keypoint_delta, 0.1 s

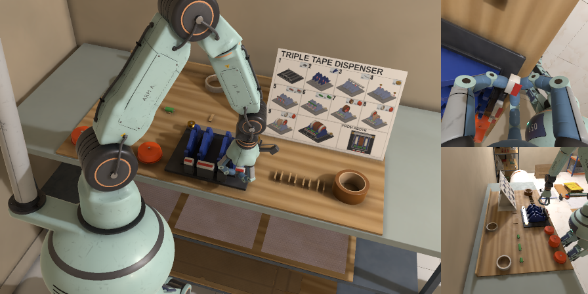R 84 960 889, -9 99 12, -40 7 -91, 16, tips 0 -19 132, 12 7 131, -13 8 131. Base. Camera 1035, 2 69 72, 100 -3 0

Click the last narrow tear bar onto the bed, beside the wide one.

R523505492495500491506498519t500505498i499497499m501496498
